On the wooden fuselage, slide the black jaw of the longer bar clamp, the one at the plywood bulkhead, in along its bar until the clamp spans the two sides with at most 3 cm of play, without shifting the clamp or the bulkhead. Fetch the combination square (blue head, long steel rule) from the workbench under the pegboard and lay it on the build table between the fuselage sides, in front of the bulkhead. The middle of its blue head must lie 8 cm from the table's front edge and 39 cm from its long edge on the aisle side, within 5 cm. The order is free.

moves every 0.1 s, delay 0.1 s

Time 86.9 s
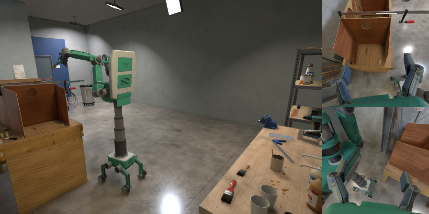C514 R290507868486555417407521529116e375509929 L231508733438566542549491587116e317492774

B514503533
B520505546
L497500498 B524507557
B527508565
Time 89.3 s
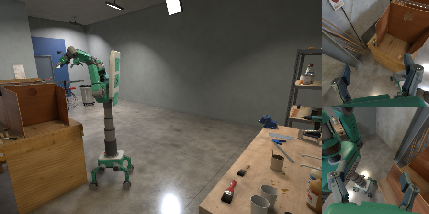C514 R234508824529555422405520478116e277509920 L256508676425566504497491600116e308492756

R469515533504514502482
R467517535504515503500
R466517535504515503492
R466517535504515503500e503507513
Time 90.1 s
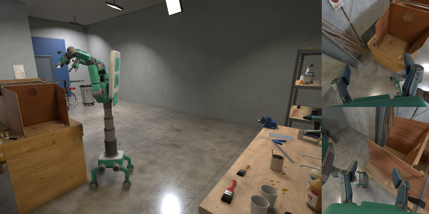C514 R204524854491564424404514523085e282514932 L255508677425566503497491600116e308492756

R466517534504515503493
R465517534504516503500
R465517534505516503494
R466515533505515503500
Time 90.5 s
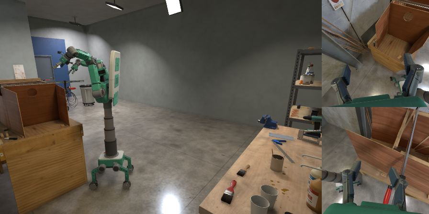C514 R189532870472568432411508545070e282515934 L256508677425566503496491600116e308492756

R468514531504515503496
R473513526503513503500e494504500
R480510520503510503500
R490504511
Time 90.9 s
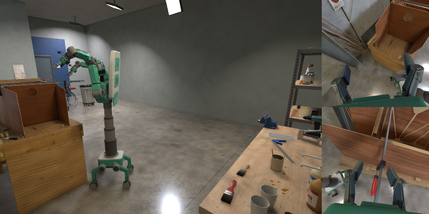C514 R174539884456570444423502563060e280516934 L255508677425566503496491600116e308492756

hold
hold
hold
hold
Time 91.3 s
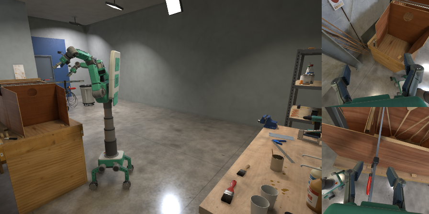C514 R172541888453571447425500567060e279517934 L255507677425566503496491600116e308492756

hold
hold
R503497497
R503496497
hold
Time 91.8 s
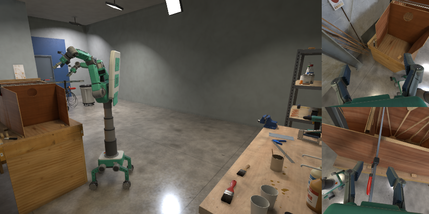C514 R172540887453571447425500567060e279517934 L255508677425566503496491600116e308492756

hold
hold
R496509494500500500496
R490519488500500500490
R486526485
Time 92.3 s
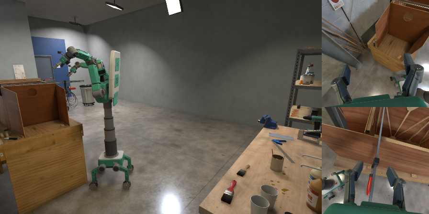C514 R172540887453570447425500567060e279517933 L256507677425566503496491600116e308492756

R486528484500500500487
R488525485
R491518488
R494513491
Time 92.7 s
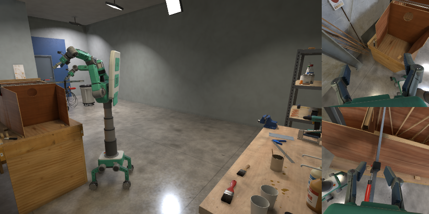C514 R164554880453571447425500567047e272519930 L255508677425566503496491600116e308492756

R496510493e490507498
R499505496
R501501499500500500497
hold
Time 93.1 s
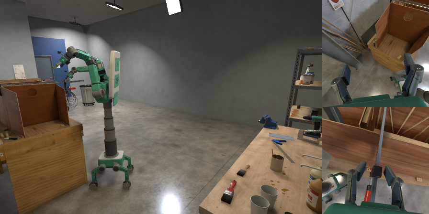C514 R162559877453571447425500566047e269521930 L256508677425566503496491600116e308492756

R502498499500500500460
R501498499500500500460
R501498499500500500471
hold
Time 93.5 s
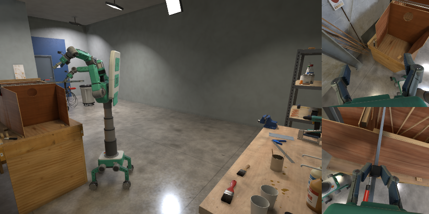C514 R161559878453571447425500566022e269521930 L256507677425566503496491600116e308492756

hold
hold
R501499497
R499501496
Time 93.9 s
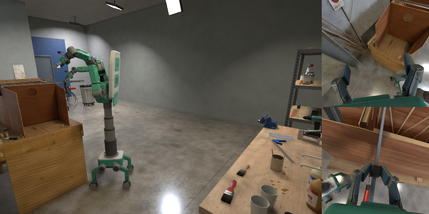C514 R161559878453571447425500566022e269521930 L255508677425566503496491600116e308492756

R496501491
R491501485
R485501479
R483501476
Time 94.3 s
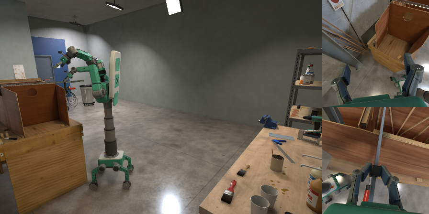C514 R161559877453571447425500566022e267521927 L256507678425566503497491600116e308492756

R482501475
R483501475
R483501476
R484501477
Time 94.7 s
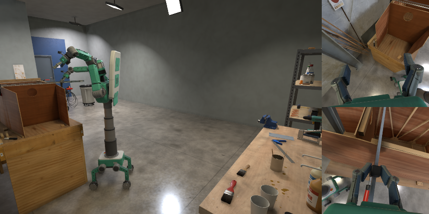C514 R153559868453571447425500566022e260522919 L256507677425566503496491600116e308492756

R487501480
R489501483
R494501488
hold
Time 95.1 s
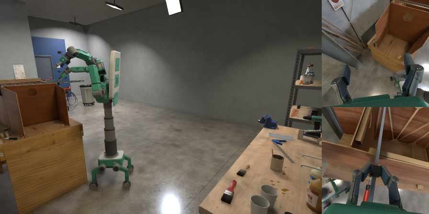C514 R146559861453571447425500566022e254524911 L256507677425566503496491600116e308492756

hold
hold
R500501496500500500528
hold
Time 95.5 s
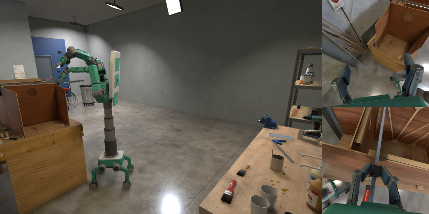C514 R146559860453571447425500566022e253524911 L256507677425566503496491600116e308492756

hold
hold
hold
hold
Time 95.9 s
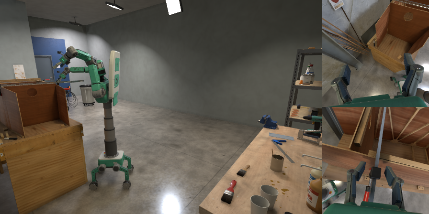C514 R145560859454571447425501566050e253524910 L255508677425566503496491600116e308492756

R504496501
R508486506
R512475513e508494508
R518465518e512491511
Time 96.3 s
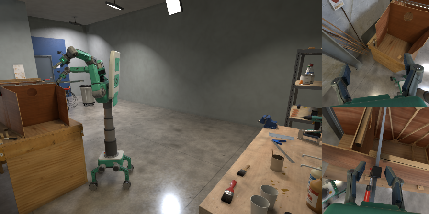C514 R146558860453571447425500566050e254523911 L255508677425566503496491600116e308492756

R524461519500499500500e517488511
R534466513500498500500e524485514
R543475503500497500500e529485518
R548487493500496500500e531487519
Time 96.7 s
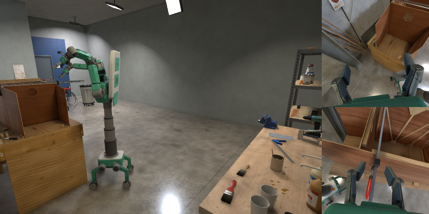C514 R157543867454571446424500566050e264517918 L255508677425566503497491600116e308492756

R550497485501495500500e530489518
R551504481501494499500
R550506481500494499504
R549512483500494500500
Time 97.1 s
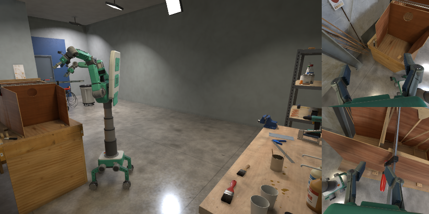C514 R175540863456571444421499561050e279511926 L256507677425566503497491600116e308492756

R548518485500494500511
R543526490500494499500e517506520
R538533495500494499509
R530541500500495499500
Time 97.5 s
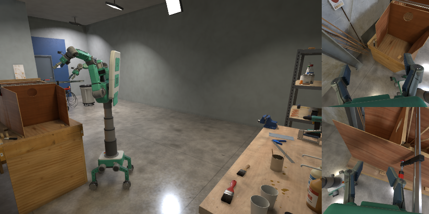C514 R198549855462571440415499553061e290511934 L256508677425566504497491600116e308492756

R523545504500496499510
R518547507500496500500e498518519
R515548509500496500510e495521519
R513549510500497500500e494520516
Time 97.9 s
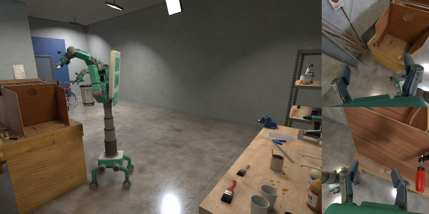C514 R209569856466571438412500548080e293517942 L256508677425566504497491600116e308492756

R512549510500497500510
R512549509500497500500
R513549509500497499510
R513547509501497500500e491520511
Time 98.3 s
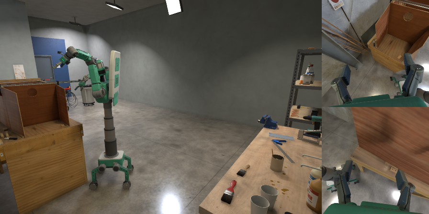C514 R214591861469570436410500543100e291525949 L255508677425566503497491600116e308492756

R512544509501497500506
R510537508
R508529505500499500500
R505516502
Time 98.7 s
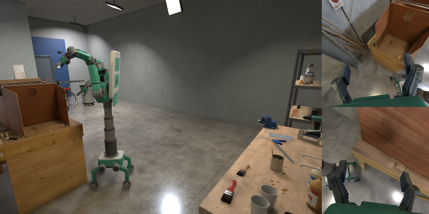C514 R218609864472570435408500540116e287534953 L256508677425566503497491600116e308492756

hold
R502498499
hold
hold
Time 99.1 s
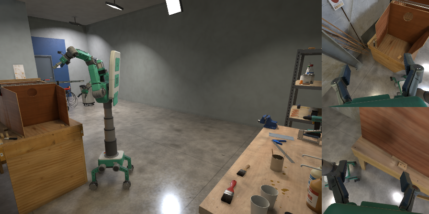C514 R219616866472570435408500539116e286535954 L255507677425566503497491600116e308492756

B498502502
B493507506
B488512510
B484517513
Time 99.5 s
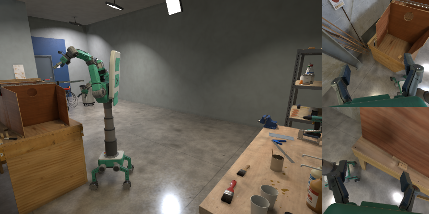C514 R220616864473570434408500539116e286535952 L257507677425566503496491600116e309492755

B480521517
B475525521
B471529525
B467533528
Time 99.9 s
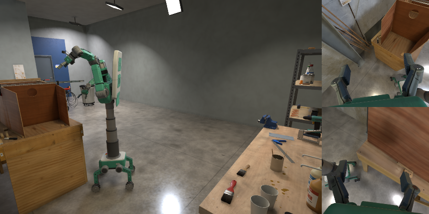C514 R227616849476570433406500534116e288534940 L274508664425566499490491599116e321492744

B463536530
B460538533
B457541536
B454544538
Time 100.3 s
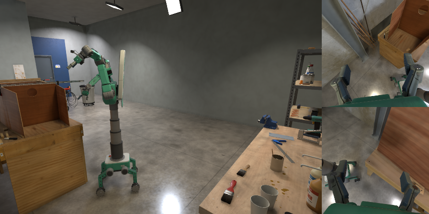C514 R240616825482571431403500525116e293534922 L304508644425566492481491598116e344492730

B452546540
B451548541
B450549542
B449549543
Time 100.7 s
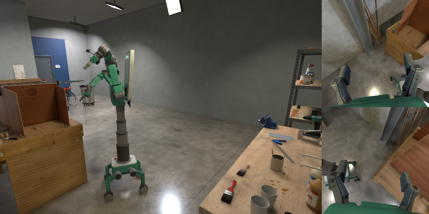C514 R261616796491571430401500513116e301535898 L347508624427566483470491595116e376492714

B448549543
B448550543
B449549542
B450548541
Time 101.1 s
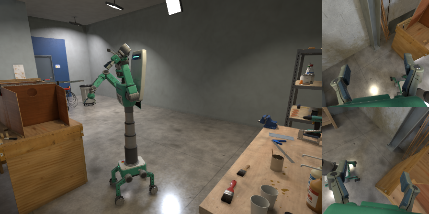C514 R288616766500571429400500500116e314535874 L395508607429566473457491590116e412492701

B452546540
R500499501500499500500 B454544539
B456542537
B459540534
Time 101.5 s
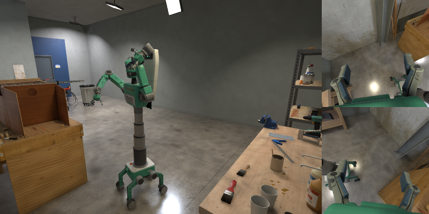C514 R316615742509571430401500487116e328535853 L443508598433566465447490584116e447492693

B463537531
B466534529
B470530526
B474526522
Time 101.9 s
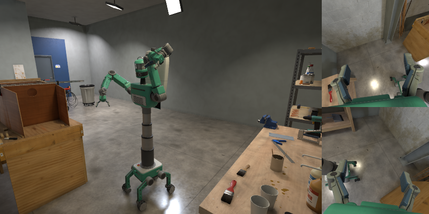C514 R341615726516571431403500477116e342536837 L481508595437566459439490578116e476492690

B478522518
B482517514
B487512511
B492508507
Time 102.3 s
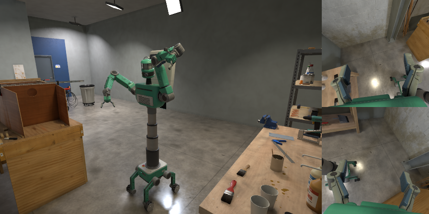C514 R356615717520571432404500471116e351536829 L504508595439566455434490575116e493492690

B497504503
B499503503
B498508508
B496514514
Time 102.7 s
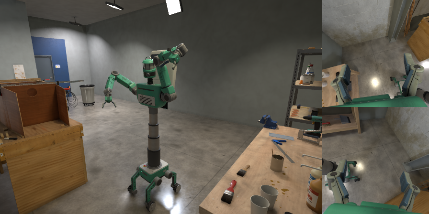C514 R359616715521571433405500470116e353536826 L509508595440566454433491574116e497492690

B494521520
B491527526
B489533531
B487537537
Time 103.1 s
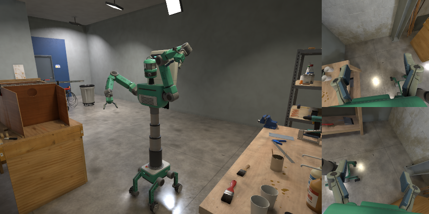C514 R365616708525570433406500465116e356535813 L520507595443566451429492570116e509492685

B485542542
B484546547
B482550551
B480553555
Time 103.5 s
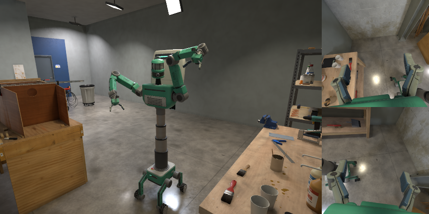C514 R392616682534571438412500452116e366534788 L561508591450566444420491560116e534492681

B478557559
B477561561
B477564563
B476565566
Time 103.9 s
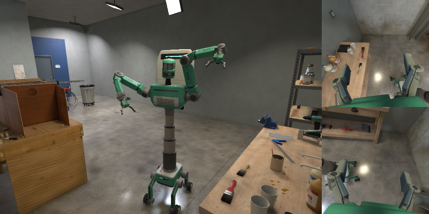C514 R428616656544571445422500438116e383535756 L610507597461566436411491545116e567492681

B475566568
B475567568
B475567568
B474567568
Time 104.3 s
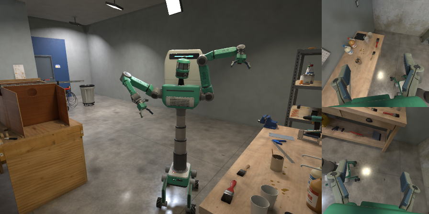C514 R469616637553571454434500424116e411535724 L660508611473566430404491528116e606492687

B474566567
B476565565
B477563564
B477560561
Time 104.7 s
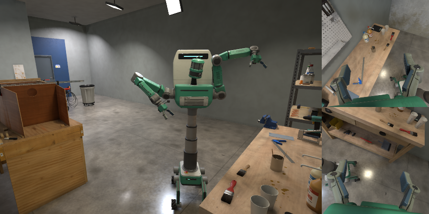C514 R520616625562571466451500413116e444536698 L711508639488566426401491508116e643492702

B478557558
B480554555
B482550551
B484546546
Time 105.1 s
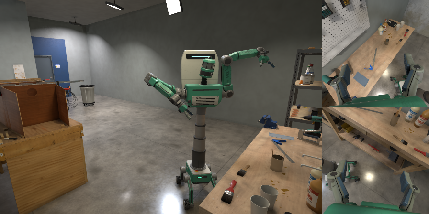C514 R572615623567571479470500405116e477536681 L757508677503566425401490487116e672492721

B486541542
B487536537
B489531531
R496499501 B492526525
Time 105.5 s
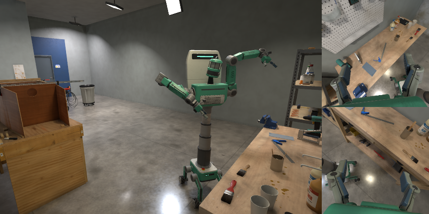C514 R605615627569571488483500401116e503536673 L781508705513566426404490475116e690492737

B494520519
B496513513
B497507508
hold
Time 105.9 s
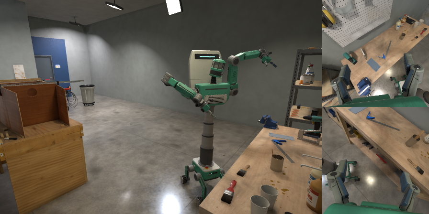C514 R620615631570571492489500401116e515536670 L791508719518566427406490469116e698492746

hold
hold
hold
hold
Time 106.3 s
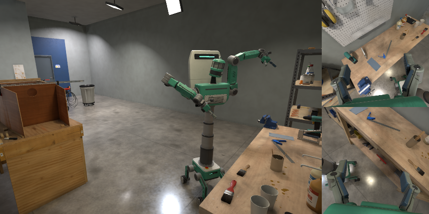C514 R620616631570571493490500401116e516536670 L790507720518566427406491468116e699492747

hold
hold
hold
hold
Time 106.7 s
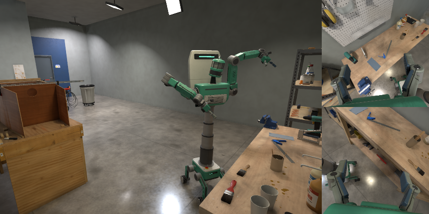C514 R620616631570571493490500401116e516536670 L790508720518566427406491468116e700492747

hold
L500512495500501500500e501505483
L499526488501503500500e502510467
L499536482501504499500e501512464
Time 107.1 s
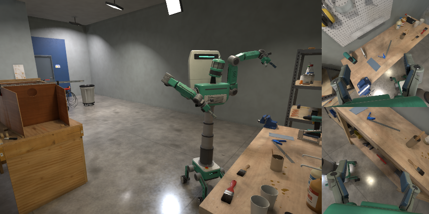C514 R620615632570571493490500401116e516536670 L790511718517566427405491469116e700493744

L499542479501504499500e499511472
L498544479501504500500e496506487
L497544480502504500500e495500501
L497545480502505499500e497500501
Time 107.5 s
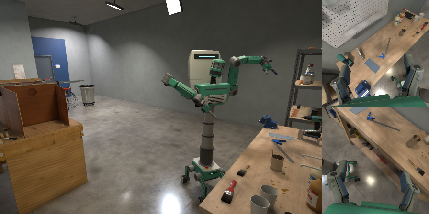C514 R620616631570571493490500401116e516536670 L789530708514567427403492475116e699497733

L497545479501505499500e501502496
L498545478501504500500
L498545478502504499500
L498546478502504499500
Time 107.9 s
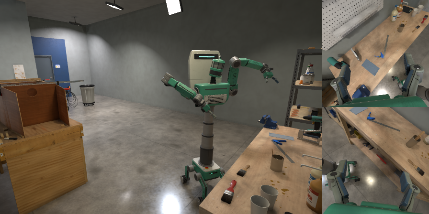C514 R620616631570571493490500401116e516536670 L787551698509568428402494482116e699497732

L498545478501504500500e512510478
L498545479501505500500e513511476
L498545479501505499500e514512477
L497545478501504499500e514513477
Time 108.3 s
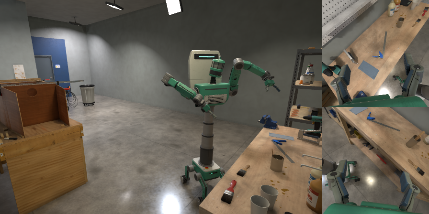C514 R620616631570571493490500401116e516536670 L785572687505570429401495489116e704501723

L498545478501504499500e518510484
L497545479502505499500e522507489
L497544479501504499500e526506492
L498544478501504499500e528508490
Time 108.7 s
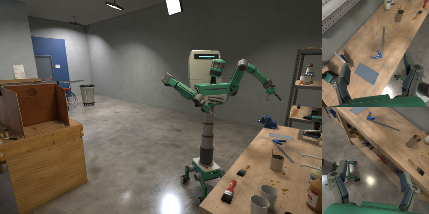C514 R620616631570571493490500401116e516536670 L784592676501572430400497496116e712505716

L498545478501504500500e525517482
L498545478501505499500e521524475
L497545477501505499500e518528473
L497544478501504499500e516530473
